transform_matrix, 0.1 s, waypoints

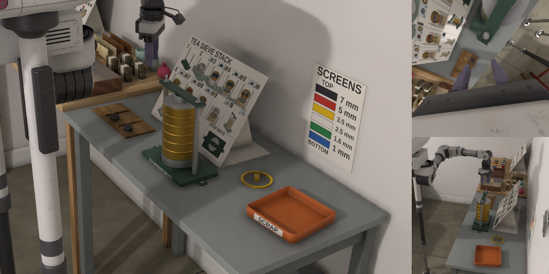R 632 258 292, 0 0 -100, -74 -67 0, 47. Base. Camera -329 -1234 959, 55 70 -46, 80 -60 5
matrix: 0.670 -0.742 -0.001 0.632 -0.742 -0.670 0.001 0.258 -0.001 0.000 -1.000 0.292; gripper: 0.047
base: 0.000 0.000 0.000

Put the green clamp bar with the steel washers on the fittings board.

matrix: 0.315 -0.949 -0.004 0.639 -0.949 -0.315 -0.004 0.183 0.003 0.005 -1.000 0.297
